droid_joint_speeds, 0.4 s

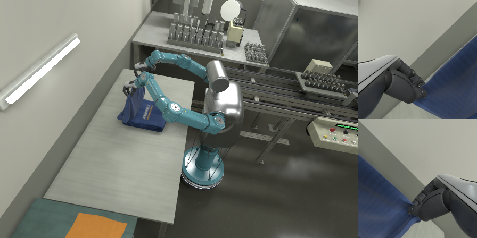R joints 113 21 -75 70 62 -79 44, 692 -118 308, 14 1 -99, 99 6 14, 0, tips 18 38 124, 17 53 125, 4 48 126. L joints 123 19 -94 68 74 -71 52, 691 98 307, 13 -1 -99, -99 2 -13, 2, tips 15 -34 125, 22 -50 126, 4 -52 126. Torso joints 223. Base. Camera 308 1096 1219, 1 -69 -73, -98 -15 13

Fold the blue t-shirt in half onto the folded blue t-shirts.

[-0.02, 0.16, -0.08, 0.38, 0.02, -0.06, 0.23, 0.99, 0.000, 0.000, 0.000, 0.000, 0.000, 0.000, 0.000, 0.000, 0.000, 0.05, 0.16, -0.11, 0.41, -0.02, 0.01, 0.25, 1.00, 0.000, 0.000, 0.000, 0.000, 0.000, 0.000, 0.000, 0.000, 0.000, -0.003, 0.000, 0.000, 0.000]
